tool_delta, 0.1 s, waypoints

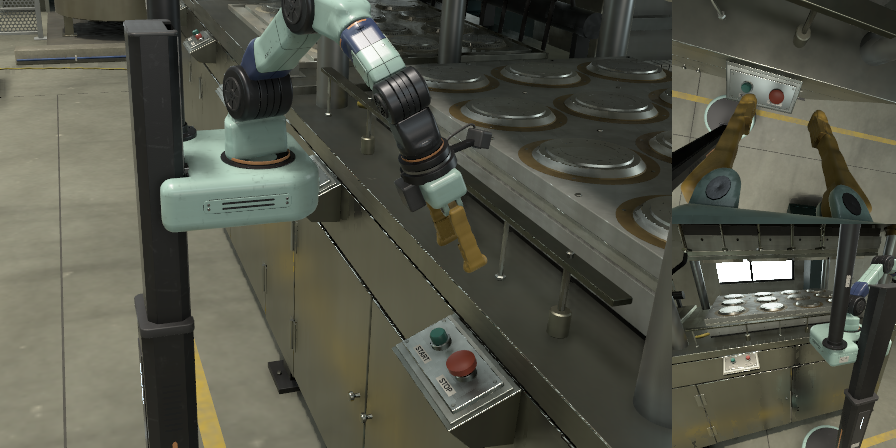R 173 448 962, 40 91 13, 30 0 -95, 66. Camera 1537, 1 40 92, 100 -3 0

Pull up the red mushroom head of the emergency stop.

R483500536499500500500
